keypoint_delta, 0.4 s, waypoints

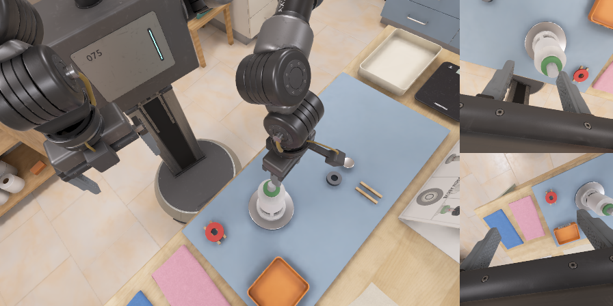R -237 410 195, 0 100 0, 82 0 57, 110. L 56 576 245, 0 100 0, -65 0 -76, 62. Base. Camera 840, -11 88 45, 99 12 0

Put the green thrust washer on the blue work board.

R500500500 L469520486491499518503500482 B500500500
